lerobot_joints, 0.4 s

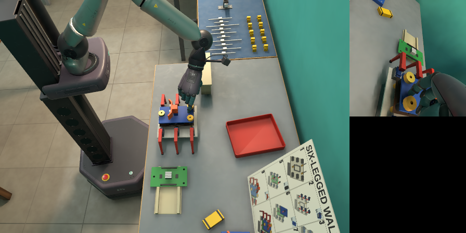R joints 8 44 -13 86 -28 66 115, 490 -245 115, -9 5 -99, -50 -87 0, 55, tips 15 -1 125, 15 94 126, 6 44 75, -10 40 66, -22 40 59. Torso joints 679. Base. Camera 426 -919 972, -2 58 -81, 98 -13 -12
{"j1.pos": 8.0, "j2.pos": 44.5, "j3.pos": -13.2, "j4.pos": 86.0, "j5.pos": -28.4, "j6.pos": 66.3, "j7.pos": 114.6, "grip.pos": 57, "thumb_x.pos": 15.2, "thumb_y.pos": -1.1, "thumb_z.pos": 124.6, "index_x.pos": 15.0, "index_y.pos": 94.0, "index_z.pos": 125.9, "middle_x.pos": 6.2, "middle_y.pos": 43.5, "middle_z.pos": 74.8, "ring_x.pos": -9.8, "ring_y.pos": 40.4, "ring_z.pos": 66.3, "little_x.pos": -21.7, "little_y.pos": 39.6, "little_z.pos": 59.4, "t1.pos": 679.3, "forward.pos": 0.0, "left.pos": 0.0, "turn_left.pos": 0.0}

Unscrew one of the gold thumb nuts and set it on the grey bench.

{"j1.pos": 6.7, "j2.pos": 41.7, "j3.pos": -15.1, "j4.pos": 91.4, "j5.pos": -30.4, "j6.pos": 59.5, "j7.pos": 119.2, "grip.pos": 39, "thumb_x.pos": 15.2, "thumb_y.pos": 9.9, "thumb_z.pos": 124.6, "index_x.pos": 15.2, "index_y.pos": 82.2, "index_z.pos": 125.8, "middle_x.pos": 6.2, "middle_y.pos": 44.3, "middle_z.pos": 74.4, "ring_x.pos": -9.9, "ring_y.pos": 40.7, "ring_z.pos": 66.4, "little_x.pos": -21.5, "little_y.pos": 39.6, "little_z.pos": 59.5, "t1.pos": 679.3, "forward.pos": -0.1, "left.pos": 0.2, "turn_left.pos": 0.0}
